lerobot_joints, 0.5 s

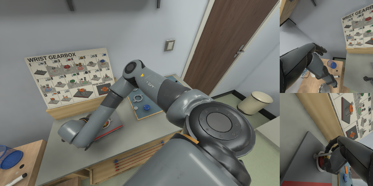R joints 85 27 -106 105 55 -101 119, 504 -48 42, -9 -43 -90, 91 -40 10, 6, tips 17 30 107, 25 59 109, 6 45 63, -14 43 56. L joints 90 87 -49 111 -96 102 -115, 480 218 432, 0 0 -100, -92 -40 0, 96, tips 17 13 122, 29 -106 123, 6 -107 125, -18 -107 121. Torso joints 724. Base. Head -38 45. Camera 114 -50 602, 55 -44 -71, -62 -78 0
{"right_j1.pos": 85.1, "right_j2.pos": 26.6, "right_j3.pos": -106.2, "right_j4.pos": 105.0, "right_j5.pos": 54.9, "right_j6.pos": -101.4, "right_j7.pos": 119.3, "right_grip.pos": 6, "right_thumb_x.pos": 16.9, "right_thumb_y.pos": 29.8, "right_thumb_z.pos": 107.5, "right_index_x.pos": 25.0, "right_index_y.pos": 59.0, "right_index_z.pos": 108.6, "right_middle_x.pos": 5.6, "right_middle_y.pos": 45.4, "right_middle_z.pos": 62.9, "right_ring_x.pos": -13.5, "right_ring_y.pos": 42.6, "right_ring_z.pos": 56.2, "left_j1.pos": 90.1, "left_j2.pos": 87.5, "left_j3.pos": -48.7, "left_j4.pos": 111.4, "left_j5.pos": -96.2, "left_j6.pos": 102.3, "left_j7.pos": -114.8, "left_grip.pos": 100, "left_thumb_x.pos": 16.9, "left_thumb_y.pos": 12.6, "left_thumb_z.pos": 122.0, "left_index_x.pos": 29.1, "left_index_y.pos": -106.0, "left_index_z.pos": 123.5, "left_middle_x.pos": 5.6, "left_middle_y.pos": -106.9, "left_middle_z.pos": 124.6, "left_ring_x.pos": -18.0, "left_ring_y.pos": -107.0, "left_ring_z.pos": 121.0, "t1.pos": 724.5, "forward.pos": 0.0, "left.pos": 0.0, "turn_left.pos": 0.0, "pan.pos": -38.4, "tilt.pos": 45.0}

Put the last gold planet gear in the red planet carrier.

{"right_j1.pos": 84.7, "right_j2.pos": 26.4, "right_j3.pos": -106.4, "right_j4.pos": 104.4, "right_j5.pos": 54.6, "right_j6.pos": -101.1, "right_j7.pos": 119.2, "right_grip.pos": 0, "right_thumb_x.pos": 18.7, "right_thumb_y.pos": 38.4, "right_thumb_z.pos": 104.0, "right_index_x.pos": 24.6, "right_index_y.pos": 50.6, "right_index_z.pos": 104.4, "right_middle_x.pos": 5.6, "right_middle_y.pos": 45.4, "right_middle_z.pos": 63.1, "right_ring_x.pos": -13.4, "right_ring_y.pos": 42.4, "right_ring_z.pos": 56.5, "left_j1.pos": 90.1, "left_j2.pos": 87.2, "left_j3.pos": -48.8, "left_j4.pos": 111.2, "left_j5.pos": -96.4, "left_j6.pos": 102.4, "left_j7.pos": -114.9, "left_grip.pos": 100, "left_thumb_x.pos": 16.8, "left_thumb_y.pos": 12.6, "left_thumb_z.pos": 122.0, "left_index_x.pos": 29.1, "left_index_y.pos": -106.0, "left_index_z.pos": 123.5, "left_middle_x.pos": 5.6, "left_middle_y.pos": -106.9, "left_middle_z.pos": 124.6, "left_ring_x.pos": -18.0, "left_ring_y.pos": -107.0, "left_ring_z.pos": 121.0, "t1.pos": 724.4, "forward.pos": 0.0, "left.pos": 0.0, "turn_left.pos": 0.0, "pan.pos": -38.4, "tilt.pos": 45.0}
